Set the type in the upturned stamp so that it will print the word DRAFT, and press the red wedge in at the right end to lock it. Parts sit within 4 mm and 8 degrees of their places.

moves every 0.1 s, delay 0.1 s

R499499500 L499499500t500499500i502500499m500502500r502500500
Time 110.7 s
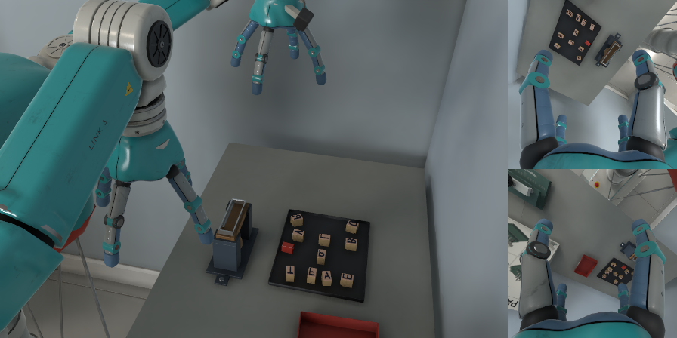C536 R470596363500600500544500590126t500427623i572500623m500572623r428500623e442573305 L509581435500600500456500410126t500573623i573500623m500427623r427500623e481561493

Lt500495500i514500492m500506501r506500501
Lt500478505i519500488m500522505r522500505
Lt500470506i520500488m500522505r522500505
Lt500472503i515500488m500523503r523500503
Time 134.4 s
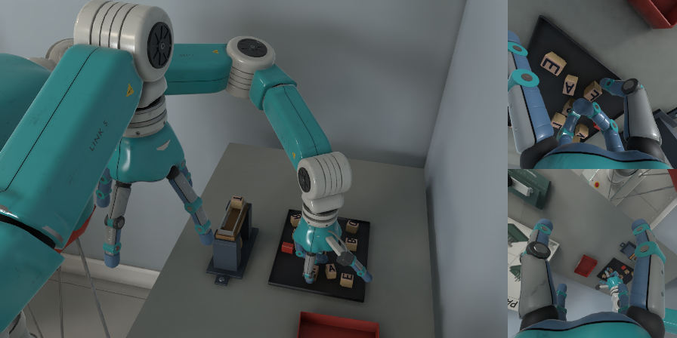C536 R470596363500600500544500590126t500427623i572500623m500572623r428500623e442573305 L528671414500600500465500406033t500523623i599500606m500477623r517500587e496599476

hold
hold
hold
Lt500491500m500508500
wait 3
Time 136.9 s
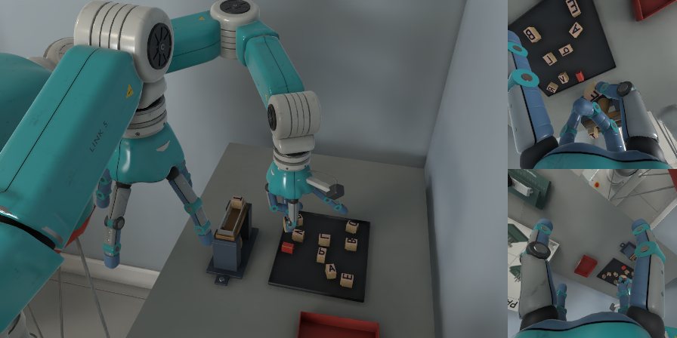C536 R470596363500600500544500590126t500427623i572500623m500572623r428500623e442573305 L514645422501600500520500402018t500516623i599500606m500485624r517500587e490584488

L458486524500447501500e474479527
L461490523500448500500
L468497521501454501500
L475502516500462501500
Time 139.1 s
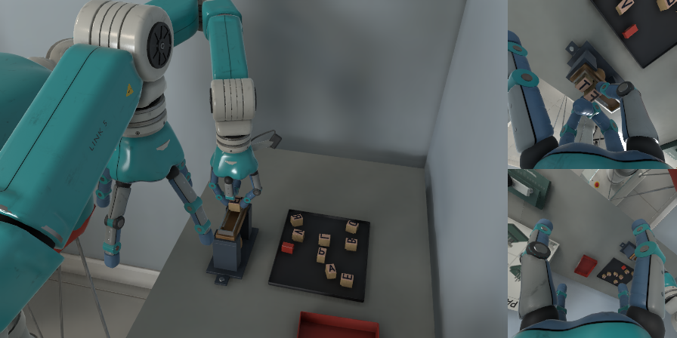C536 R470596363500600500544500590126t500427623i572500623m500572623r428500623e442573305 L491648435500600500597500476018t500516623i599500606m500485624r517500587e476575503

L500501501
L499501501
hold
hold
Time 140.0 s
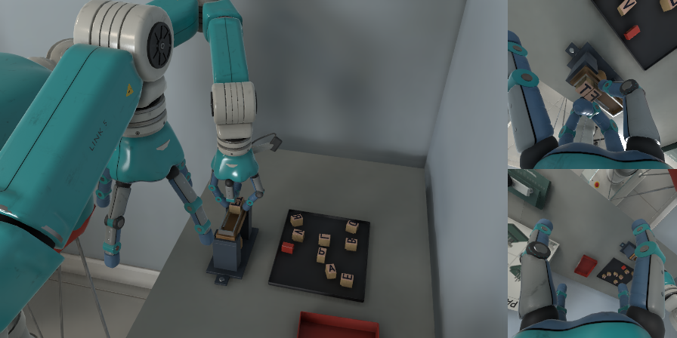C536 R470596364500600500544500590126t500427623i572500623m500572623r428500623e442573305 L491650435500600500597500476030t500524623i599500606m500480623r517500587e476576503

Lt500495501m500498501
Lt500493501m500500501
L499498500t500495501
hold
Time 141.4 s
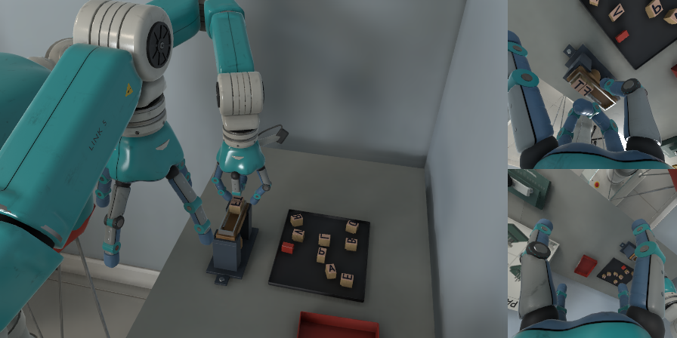C536 R470596364500600500544500590126t500427623i572500623m500572623r428500623e442573305 L496644433500600500598500478033t500523623i599500606m500477623r517500587e477575502

L538499482500471500500e522511480
L540502481500459500500
L540504482501453500500
L538507483501452500500
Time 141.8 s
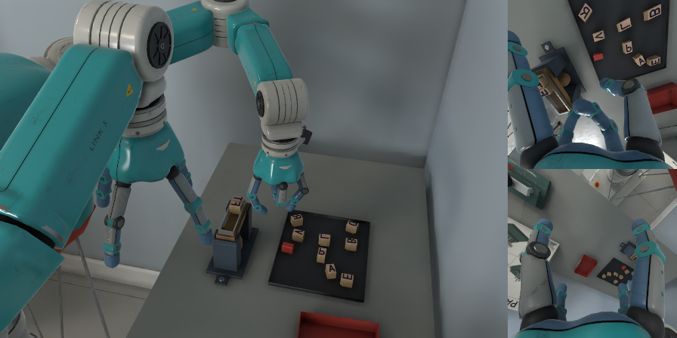C536 R470596363500600500544500590126t500427623i572500623m500572623r428500623e442573305 L513644425499600500596501527033t500523623i599500606m500477623r517500587e486580493

L537510484500453499500
L535513485500453499500
L532518486500452499500
L527521488500453499500
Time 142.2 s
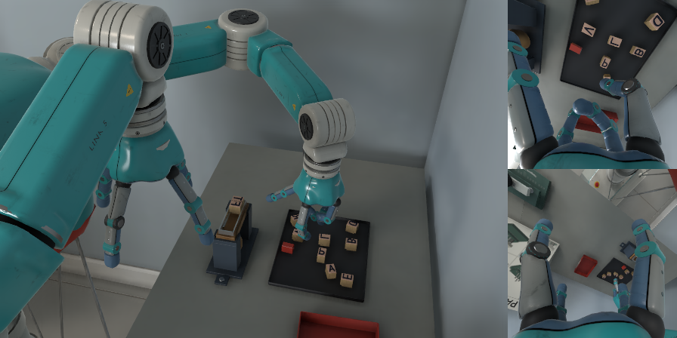C536 R470596363500600500544500590126t500427623i572500623m500572623r428500623e442573305 L529650418499600500554501584033t500523623i599500606m500477623r517500587e494587482

L518522493500459499500e508511483
L510519496500466499500
L504512498500476499500
L501507500500486500500
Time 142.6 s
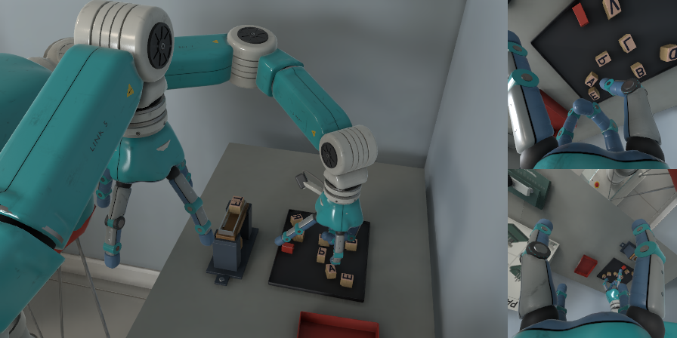C536 R470596363500600500544500590126t500427623i572500623m500572623r428500623e442573305 L536660415499600500499500600033t500523623i599500606m500477623r517500587e498592475

L499503500500493500500
hold
L499498500
hold
hold
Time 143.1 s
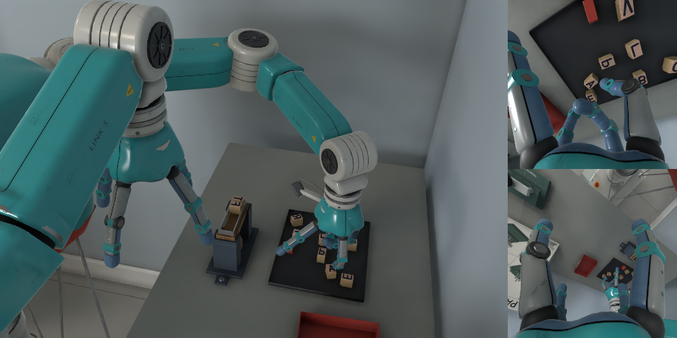C536 R470596363500600500544500590126t500427623i572500623m500572623r428500623e442573305 L536662415499600500490500599033t500523623i599500606m500477623r517500587e498594474

L499501499
L500505498
L500510499
L499513500
L498513500
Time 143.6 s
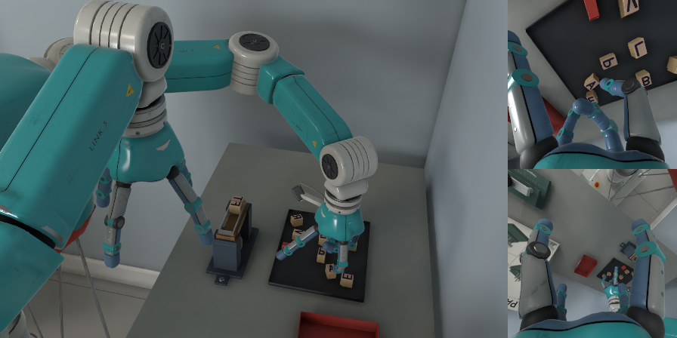C536 R470596363500600500544500590126t500427623i572500623m500572623r428500623e442573305 L537665414499600500490500599033t500523623i599500606m500477623r517500587e498595473

L499511500
L499507500
L499504500
hold
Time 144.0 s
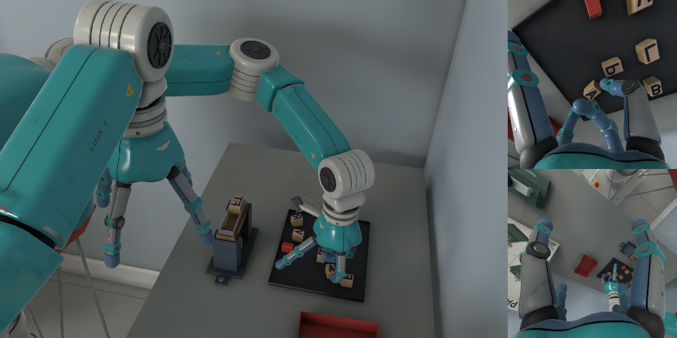C536 R470596363500600500544500590126t500427623i572500623m500572623r428500623e442573305 L536670414499600500490500599033t500523623i599500606m500477623r517500587e498598472

hold
hold
Lt500492500m500508500
hold
Lt500493500
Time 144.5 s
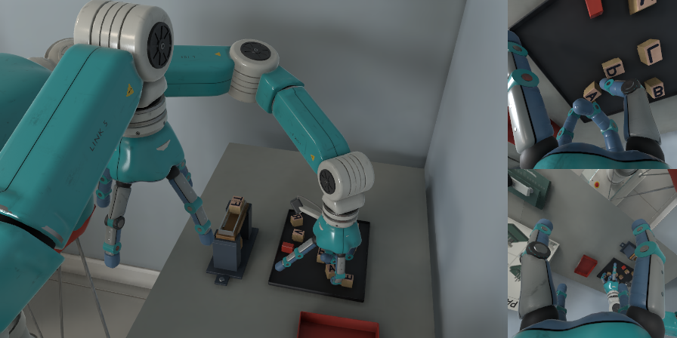C536 R470596363500600500544500590126t500427623i572500623m500572623r428500623e442573305 L536671414499600500490500599031t500522623i599500606m500478624r517500587e498598472

hold
Lm500504499
Lt500497499m500506498
Lt500496498m500507497
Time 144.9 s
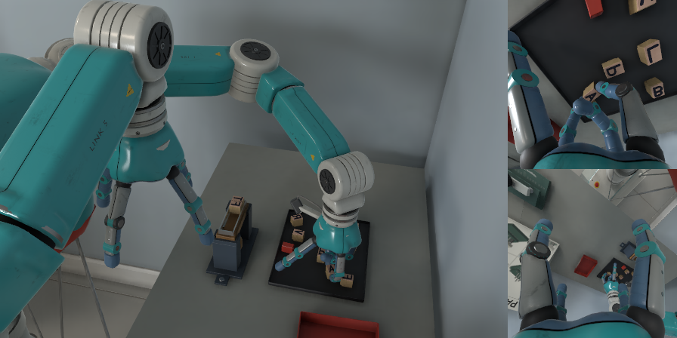C536 R470596363500600500544500590126t500427623i572500623m500572623r428500623e442573305 L536671414499600500490500599020t500516624i599500606m500483624r517500587e498598472

Lt500495497m500508496
Lt500494497m500509496
Lt500494497m500509495
hold
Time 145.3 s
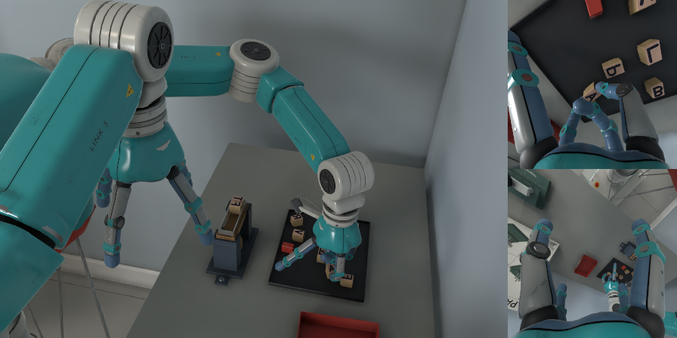C536 R470596363500600500544500590126t500427623i572500623m500572623r428500623e442573305 L536671414499600500490500599018t500516623i599500606m500484623r517500587e498598472

hold
L499495500
L499489500
L499480500
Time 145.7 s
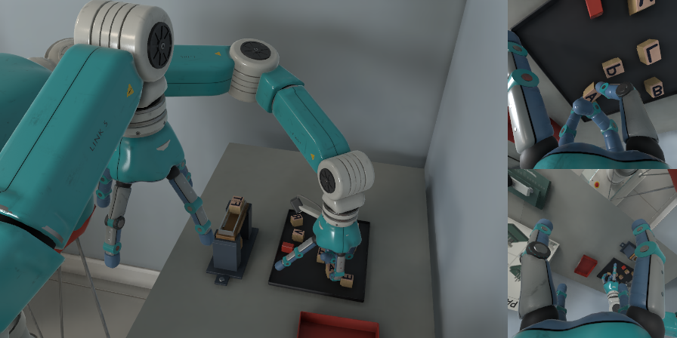C536 R470596363500600500544500590126t500427623i572500623m500572623r428500623e442573305 L536670414499600500490500599018t500515623i599500606m500484623r517500587e498598472

L496472501500501499500
L488466505500507499500
L480463509500515500500
L472464511500529501500
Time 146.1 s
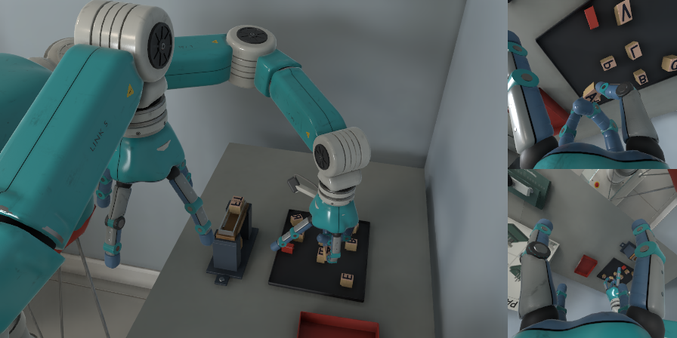C536 R470596363500600500544500590126t500427623i572500623m500572623r428500623e442573305 L533658415500600500497500600018t500515623i599500606m500484623r517500587e497593476

L467469513500541500500
L462474514500547500500
L459478515500548501500
L458482516500547501500
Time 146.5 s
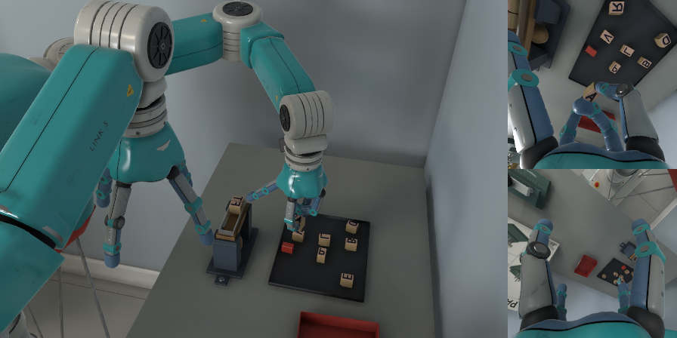C536 R470596363500600500544500590126t500427623i572500623m500572623r428500623e442573305 L518645421500600500556500583018t500515623i599500606m500484623r517500587e492584486

L458486518500547500500
L460490516500548500500
L462494514500546501500
L467499511500541501500e485488513
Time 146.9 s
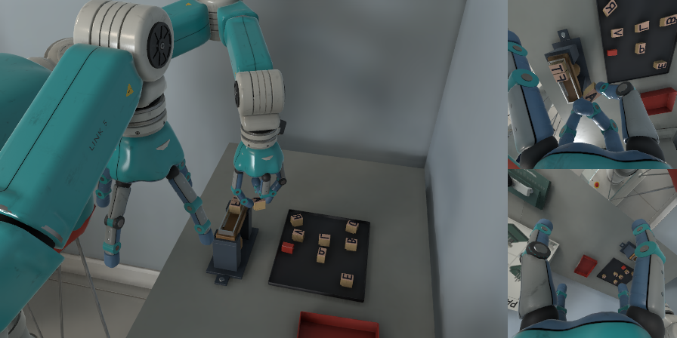C536 R470596364500600500544500590126t500427623i572500623m500572623r428500623e442573305 L500641428500600500597500525018t500515623i599500606m500484623r517500587e483578497

L474504509500534500500
L485505506500524500500
L493505503500514501500
L497503501500506500500
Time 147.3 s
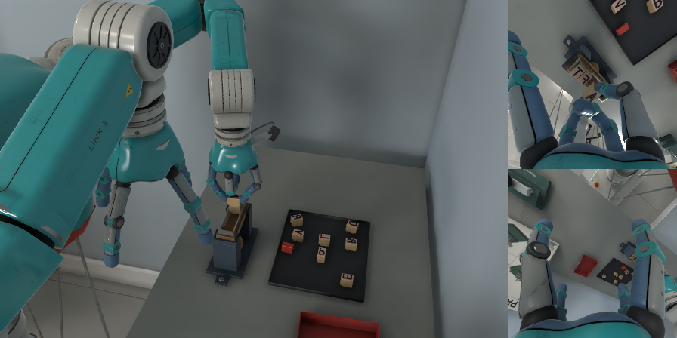C536 R470596364500600500544500590126t500427623i572500623m500572623r428500623e442573305 L491643431500600500598500480018t500515623i599500606m500484623r517500587e478574501

hold
L499498500500500500500
hold
hold
L500500500500500499500
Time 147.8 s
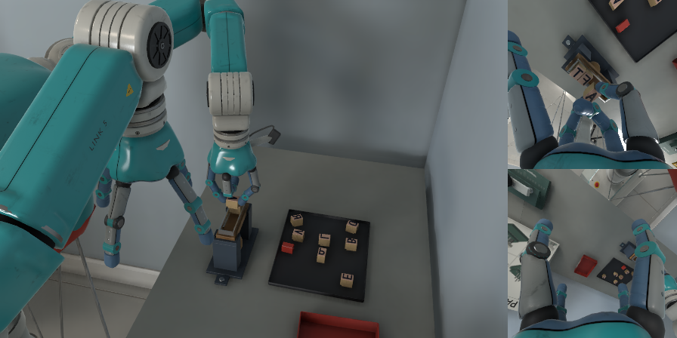C536 R470596364500600500544500590126t500427623i572500623m500572623r428500623e442573305 L490643431500600500597500477018t500515623i599500606m500484623r517500587e478575501

L500502500500500498500
L499504501
L499504501500500499500
L499504501
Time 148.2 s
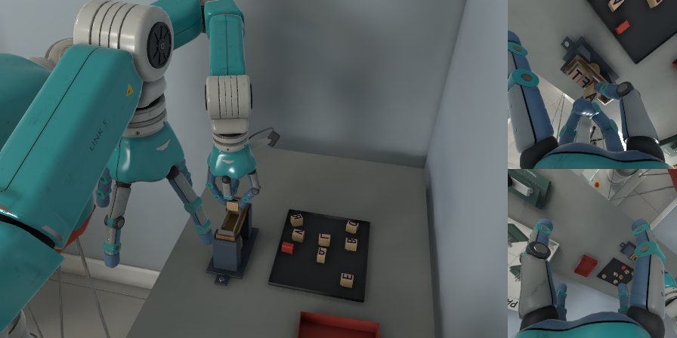C536 R470596363500600500544500590126t500427623i572500623m500572623r428500623e442573305 L491645431502600500597499477018t500515623i599500606m500484623r517500587e478575501

L499504500
L499504500
L500503500
L501502499
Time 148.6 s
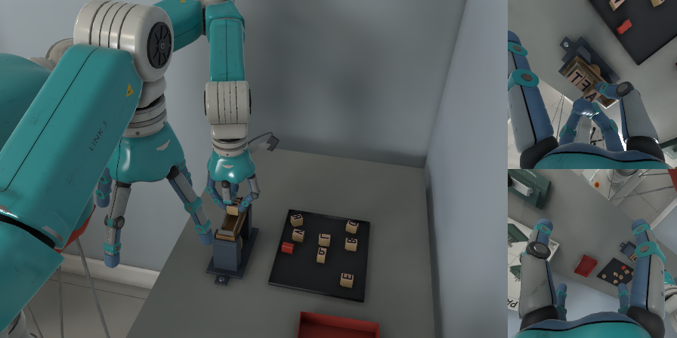C536 R470596363500600500544500590126t500427623i572500623m500572623r428500623e442573305 L490648431502600500597498477018t500515623i599500606m500484623r517500587e478576501

L500503500
L499503501
L500502502
L500501501
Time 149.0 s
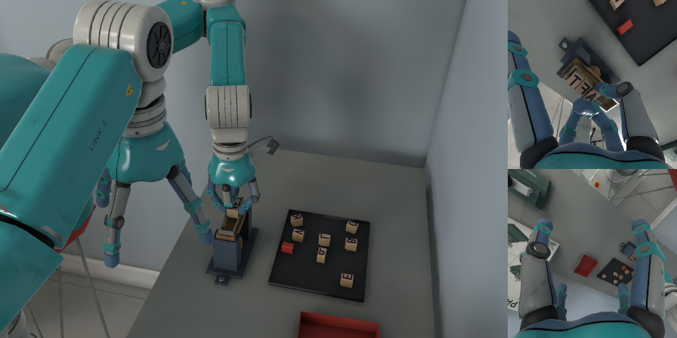C536 R470596364500600500544500590126t500427623i572500623m500572623r428500623e442573305 L491649431502600500597498477018t500515623i599500606m500484623r517500587e479577501

L499499501
Lt500500501m500502501
hold
Lt500499501m500503502
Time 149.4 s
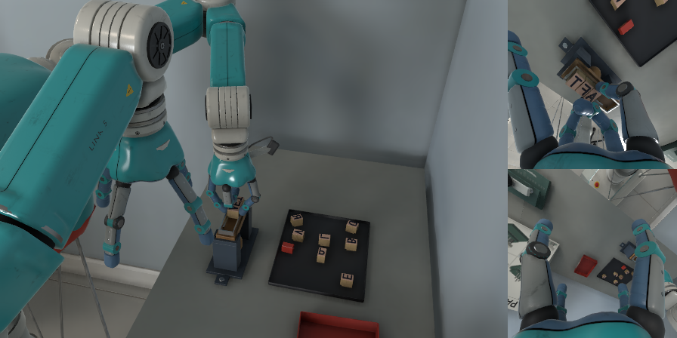C536 R470596363500600500544500590126t500427623i572500623m500572623r428500623e442573305 L491650432502600500597498477019t500516624i599500606m500484623r517500587e479578501

Lt500514499m500489500
Lt500513496m500491499
Lt500512495m500491499
Lt500505499m500492499
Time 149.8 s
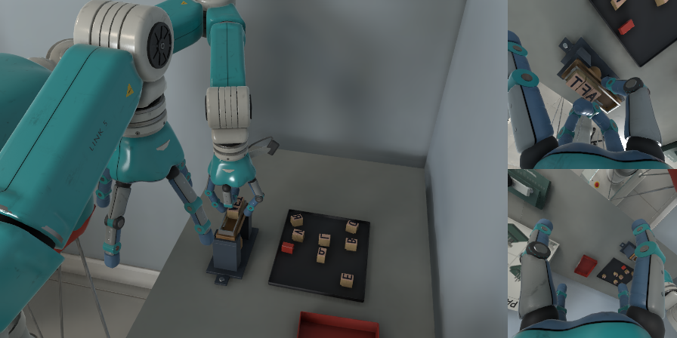C536 R470596364500600500544500590126t500427623i572500623m500572623r428500623e442573305 L491650432502600500597498477036t500528622i599500606m500478623r517500587e479578501

Lt500499502m500495500
Lt500497502m500498500
Lt500496501
hold
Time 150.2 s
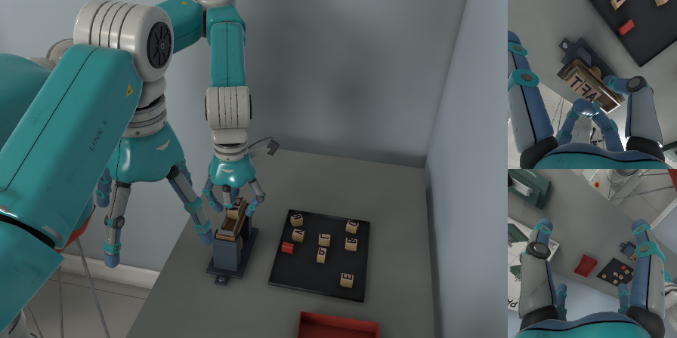C536 R470596364500600500544500590126t500427623i572500623m500572623r428500623e442573305 L491650432502600500597498477042t500528623i599500606m500473623r517500587e479578501

hold
hold
L499493500
L500488500
L507482505
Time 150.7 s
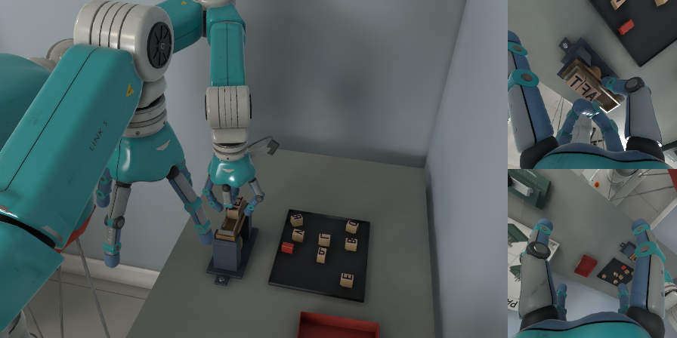C536 R470596364500600500544500590126t500427623i572500623m500572623r428500623e442573305 L491649432502600500597498477040t500526623i599500606m500473623r517500587e479577501

L516479511
L530485519500497500500
L542495525500493500500
L545506527500487501500
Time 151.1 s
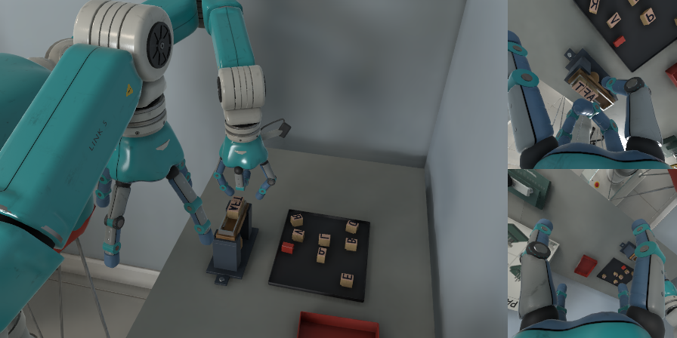C536 R470596363500600500544500590126t500427623i572500623m500572623r428500623e442573305 L498642436502600500598498479040t500526623i599500606m500473623r517500587e475573503

L543514526500482501500
L537522522500480500500
L529528517500480500500
L519529511500482500500
